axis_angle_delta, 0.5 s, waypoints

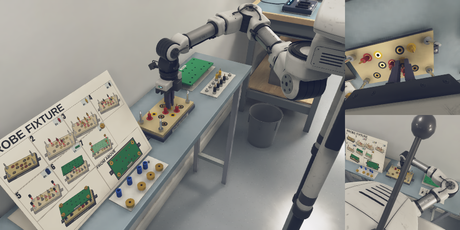R 666 94 48, 0 0 -100, 0 -100 0, 11. Base. Camera 176 874 710, 41 -67 -61, -86 -51 -1

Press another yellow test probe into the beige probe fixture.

position: 0.1 0.1 -0.4; rotation: -0.54 -0.83 -0.17 0.3; gripper: 0.0
base: 0.0 0.0 0.0
